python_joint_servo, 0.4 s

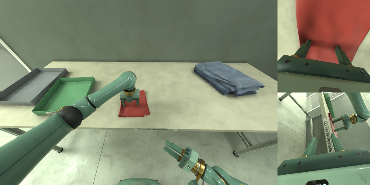R joints -11 60 -44 120 -141 -25 -84, 304 -142 792, 60 79 -13, 21 0 98, 44. L joints 66 9 -59 76 95 -126 -82, 542 52 818, 0 0 -100, 0 -100 0, 75. Torso joints 272. Base. Head 0 46. Camera 174 0 1308, 70 0 -72, 0 -100 0
right.servo_j([-0.195, 1.046, -0.774, 2.095, -2.462, -0.440, -1.464])
right.gripper.move(0.044)
left.servo_j([1.154, 0.159, -1.035, 1.318, 1.661, -2.208, -1.436])
left.gripper.move(0.075)
torso.move(0.272)
base.move(0.000, 0.000, 0.000)
head.move(0.000, 0.798)

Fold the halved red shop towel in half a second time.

left.servo_j([1.129, 0.195, -1.060, 1.427, 1.694, -2.235, -1.407])
head.move(0.000, 0.799)
